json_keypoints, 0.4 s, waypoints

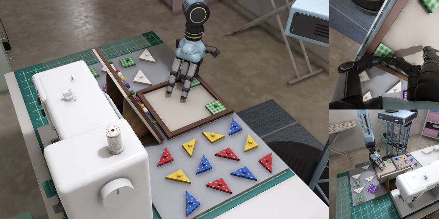R 500 116 45, -1 8 -100, -7 99 8, 6, tips 0 -17 158, 30 108 170, 0 13 160, -30 108 170. Camera 7 1019 863, 41 -60 -69, -84 -55 -2
{"arm": {"points": [500.9, 106.5, 164.3, 501.1, 102.5, 43.6, 499.3, 128.6, 45.6], "thumb": [0.0, -17.0, 157.8], "index": [30.3, 107.9, 169.8], "middle": [0.0, 12.5, 160.5], "ring": [-30.3, 107.9, 169.8]}}

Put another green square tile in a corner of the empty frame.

{"arm": {"points": [509.7, 108.8, 180.7, 510.5, 98.2, 59.6, 507.2, 137.5, 62.5], "thumb": [0.0, -24.5, 157.9], "index": [30.3, 119.9, 160.8], "middle": [0.0, 21.4, 160.4], "ring": [-30.3, 119.9, 160.8]}}
